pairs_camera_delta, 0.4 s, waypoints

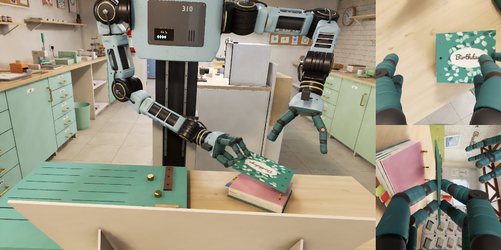R 167 99 782, 73 36 -58, 14 -91 -39, 0, tips 18 -5 129, 19 8 130, -19 8 130, -19 -5 130. L 294 46 691, -27 96 -4, -84 -21 50, 112, tips 18 66 131, 19 -66 131, -19 -66 131, -19 66 131. Base. Camera 441, 4 -94 -33

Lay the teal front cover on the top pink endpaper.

R: position x=+0 y=+11 z=+3 rotation rx=+0.7 ry=+0.4 rz=+0.5 thumb thumb_x=+0 thumb_y=+17 thumb_z=-9 index index_x=+0 index_y=-31 index_z=-23 middle middle_x=+0 middle_y=-32 middle_z=-23 ring ring_x=+0 ring_y=+30 ring_z=-21 | L: thumb thumb_x=+0 thumb_y=+0 thumb_z=+0 index index_x=+0 index_y=+0 index_z=+0 middle middle_x=+0 middle_y=+0 middle_z=+0 ring ring_x=+0 ring_y=+0 ring_z=+0 | base forward=+0 left=+0 turn_left=+0.0
